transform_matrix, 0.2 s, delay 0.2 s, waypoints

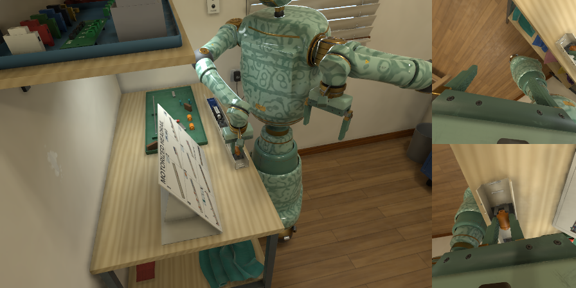R 400 89 46, -8 -15 -99, 88 -47 0, 23. L 310 384 247, 0 1 -100, 0 -100 -1, 110. Base. Camera 998 686 735, -50 -61 -61, -74 67 -6
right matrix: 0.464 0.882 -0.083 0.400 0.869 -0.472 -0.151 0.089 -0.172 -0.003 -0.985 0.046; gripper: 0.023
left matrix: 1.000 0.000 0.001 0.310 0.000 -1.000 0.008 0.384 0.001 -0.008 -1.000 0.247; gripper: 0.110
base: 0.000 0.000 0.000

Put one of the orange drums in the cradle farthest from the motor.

right matrix: 0.469 0.882 -0.054 0.400 0.876 -0.472 -0.104 0.090 -0.118 0.001 -0.993 0.040; gripper: 0.000
left matrix: 1.000 0.001 0.000 0.310 0.001 -1.000 0.001 0.385 0.000 -0.001 -1.000 0.247
base: 0.000 0.000 0.001
